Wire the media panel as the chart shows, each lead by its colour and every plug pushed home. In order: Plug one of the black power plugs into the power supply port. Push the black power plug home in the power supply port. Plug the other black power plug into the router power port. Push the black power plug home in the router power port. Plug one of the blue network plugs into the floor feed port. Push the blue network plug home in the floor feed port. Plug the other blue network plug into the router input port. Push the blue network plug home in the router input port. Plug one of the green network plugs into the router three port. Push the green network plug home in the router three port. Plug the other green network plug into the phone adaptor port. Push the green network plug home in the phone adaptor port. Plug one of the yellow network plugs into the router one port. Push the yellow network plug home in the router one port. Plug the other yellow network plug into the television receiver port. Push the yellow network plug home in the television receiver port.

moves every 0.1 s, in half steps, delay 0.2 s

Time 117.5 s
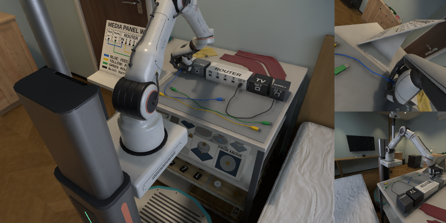C540 R503688562501598517420490559000t526552654i526582656m509564590r486561580l469559573e497559467

Rt500508496i501492496
hold
R504496501
Rt500508497
R506498503
R504498504
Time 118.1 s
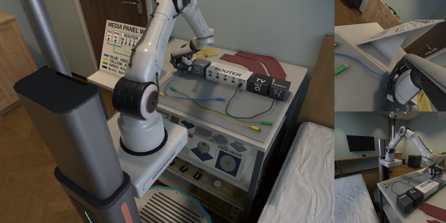C540 R503687562500599517420490559000t525552654i526582656m509564589r486561580l469559572e497559467

hold
hold
hold
hold
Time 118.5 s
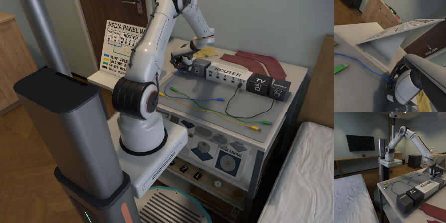C540 R504688563501598517420490559000t525552654i526582656m509564589r486561580l469559572e497560467

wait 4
R506498503
R507498504
R509496505
R510496507
R510496507
hold
hold
hold
